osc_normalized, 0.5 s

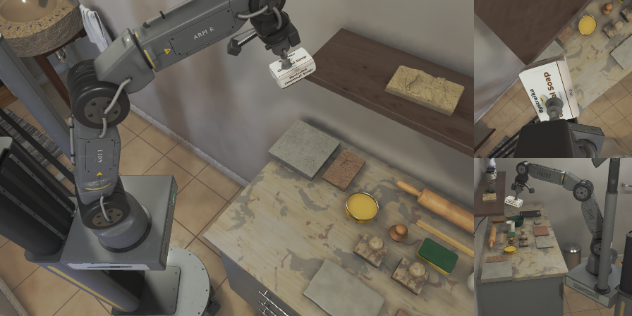R 528 225 509, 31 14 -94, 36 -93 -2, 0. Base. Camera 459 -389 1013, -6 57 -82, 100 3 -6

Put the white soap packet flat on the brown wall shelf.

[0.000, 0.000, 0.000, 0.000, 0.000, 0.000, 1.00, 0.004, 0.001, 0.042]
